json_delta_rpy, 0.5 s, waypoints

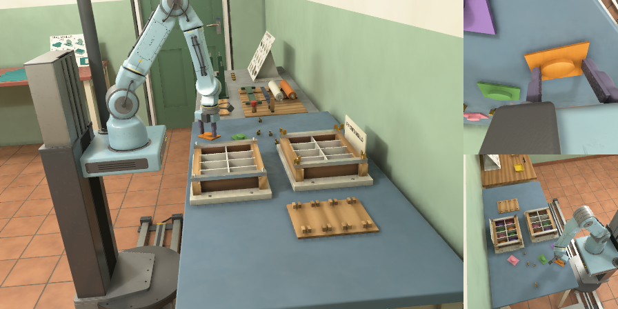R 387 41 20, 1 0 -100, -71 71 0, 58. Base. Camera 404 -1569 603, 3 92 -39, 100 -6 -7

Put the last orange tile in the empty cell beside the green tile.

{"arm": {"grip": 0.19}}
